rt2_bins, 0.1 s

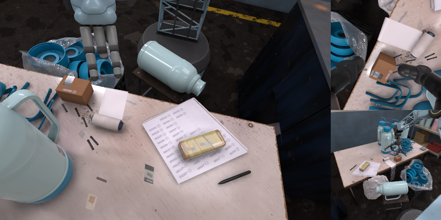R 820 -191 844, -1 0 -100, 91 42 -1, 52, tips 0 -47 173, 30 124 158, 0 29 160, -30 124 158. Camera 1231 33 1237, -52 0 -85, -19 97 12

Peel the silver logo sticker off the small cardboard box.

0 133 115 121 129 129 114 194 128 130 125 128 128 128 128 130 128 128 128 128
